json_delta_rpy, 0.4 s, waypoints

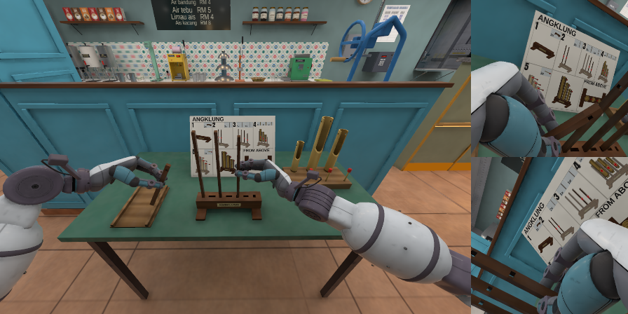R 695 -17 181, 2 100 2, 100 -2 -3, 9, tips 21 43 153, 30 71 155, 5 72 154. L 644 246 176, 0 -85 -52, -100 0 0, 5, tips 21 -45 153, 30 -70 154, 5 -71 154. Base. Head 0 33. Camera 265 0 517, 84 0 -55, 0 -100 0

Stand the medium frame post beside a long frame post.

{"right": {"position": {"x": 0.0, "y": 2.7, "z": -1.2}, "grip": 0.00, "thumb": {"thumb_x": 2.3, "thumb_y": 17.2, "thumb_z": -5.8}, "index": {"index_x": 0.0, "index_y": -12.1, "index_z": -4.1}, "middle": {"middle_x": 0.4, "middle_y": -5.4, "middle_z": -2.4}}, "left": {"position": {"x": 0.1, "y": 0.3, "z": 0.1}, "grip": 0.00, "thumb": {"thumb_x": 2.0, "thumb_y": -17.0, "thumb_z": -5.8}, "index": {"index_x": -0.5, "index_y": 10.9, "index_z": -4.0}, "middle": {"middle_x": 1.2, "middle_y": 5.9, "middle_z": -2.1}}}
